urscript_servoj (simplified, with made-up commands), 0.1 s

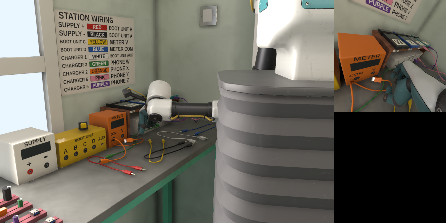R joints -3 11 93 -30 -68 89, 422 -400 39, 29 -3 -96, 24 -96 10, 11, tips 17 29 106, 17 66 107, 6 43 74, -10 40 66, -21 39 60. Torso joints 434. Base. Camera 169 580 361, 14 -96 -23, -99 -15 0
servoj([-0.0527, 0.1961, 1.6277, -0.5197, -1.1896, 1.5591])
rq_move(226)
set_thumb([0.017, 0.029, 0.106])
set_index([0.017, 0.066, 0.107])
set_middle([0.006, 0.043, 0.074])
set_ring([-0.010, 0.040, 0.066])
set_little([-0.021, 0.039, 0.060])
set_torso([0.434])
set_base([0.000, 0.000, 0.0000])

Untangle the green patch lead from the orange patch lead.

servoj([0.0364, 0.1506, 1.4934, -0.6361, -1.3240, 1.7803])
rq_move(233)
set_index([0.017, 0.063, 0.107])
set_ring([-0.010, 0.041, 0.066])
